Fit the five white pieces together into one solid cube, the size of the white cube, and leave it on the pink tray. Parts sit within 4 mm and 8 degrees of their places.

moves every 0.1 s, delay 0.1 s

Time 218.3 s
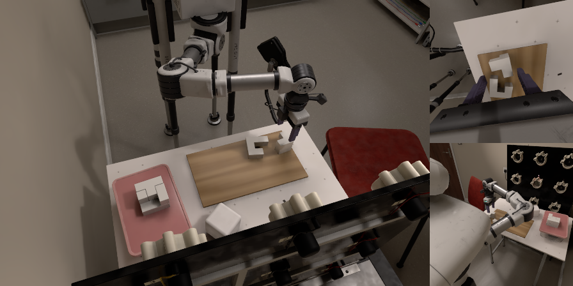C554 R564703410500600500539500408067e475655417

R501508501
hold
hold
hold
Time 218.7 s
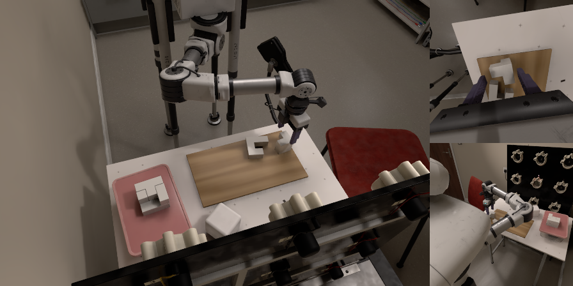C554 R566707410500600500540500409067e476657416

hold
R501504500
R501510500
R501517500500500501500
R500520500
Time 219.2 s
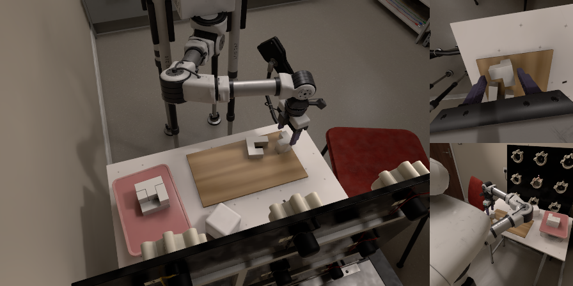C554 R566710410500600500540500408067e476658416

R500518500
R500513501
hold
R500502500
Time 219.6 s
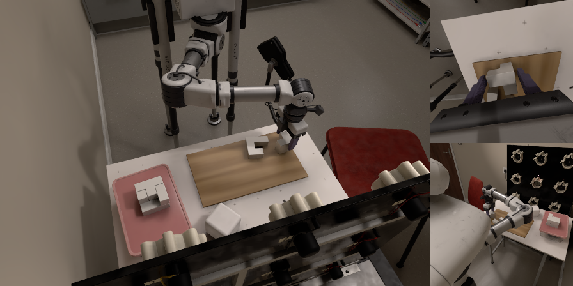C554 R566717410500600500540500408067e476661415

hold
R500500500500500500474
hold
hold
hold
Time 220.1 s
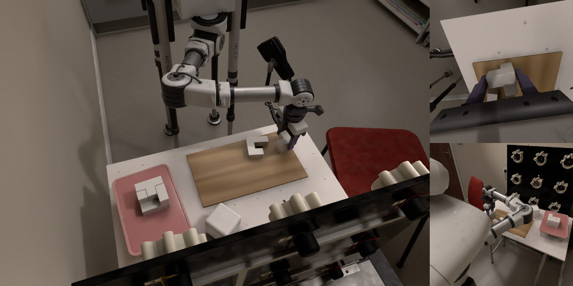C554 R566717410500600500540500409053e476661415

hold
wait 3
R500492499
R500482499
R500469499
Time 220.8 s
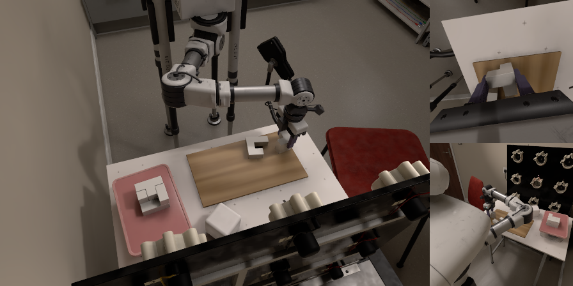C554 R566715410500600500540500408051e476661415

R500460500
R500453499
R499451499
R493452495
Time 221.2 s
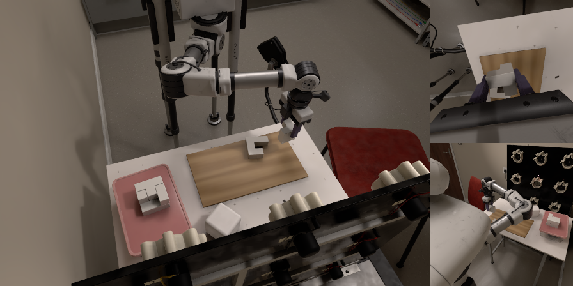C554 R566698410500600500540500409051e477653417

R485455490
R474464482500501500500
R464475476
R456487471
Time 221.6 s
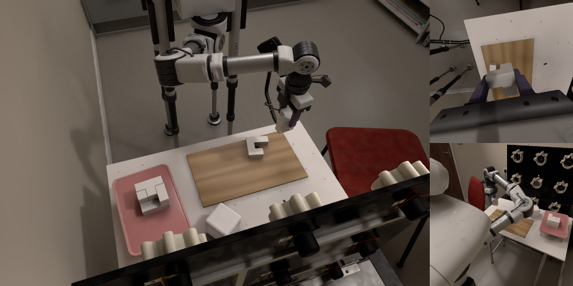C554 R558681405500600500540500408051e474646420

R452495469500500500500
R451499468e467503514
R451500467e469497517
R451500467e473497516
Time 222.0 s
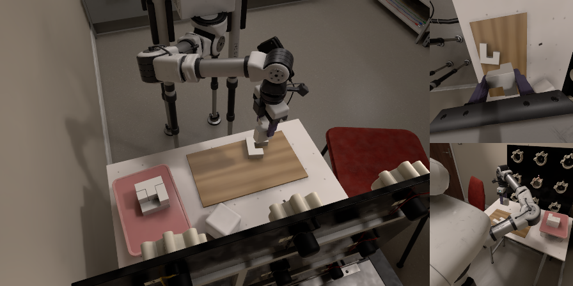C554 R539679393500600500540500408051e460647425

R451500467500501500500
R450501468
R451501468
R451500468
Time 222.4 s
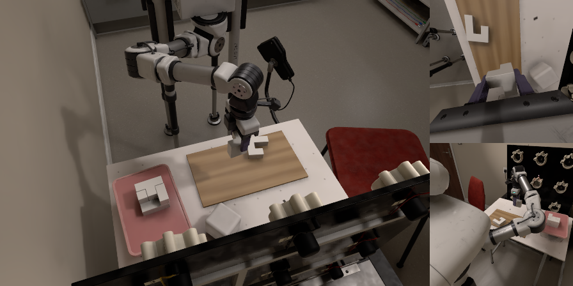C554 R519679380501600501539500408051e450648430

R451500468e489497510
R450500467e492491510
R450500467499501501500e495493507
R451500467
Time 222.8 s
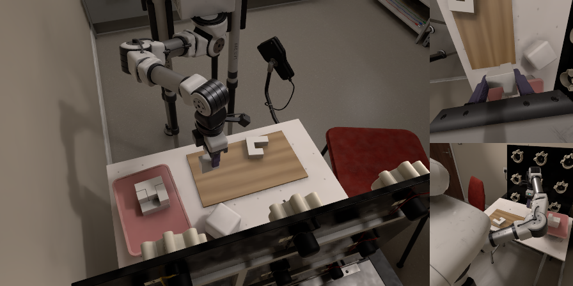C554 R498679366500600501539501408051e445648434

R451500468
R451500468
R451500467
R452500467
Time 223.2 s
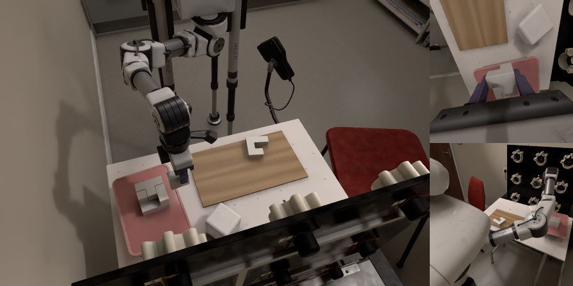C554 R478679354500600501538501408051e446648433

R454500468
R461503474499501501500
R471509482
R484518492
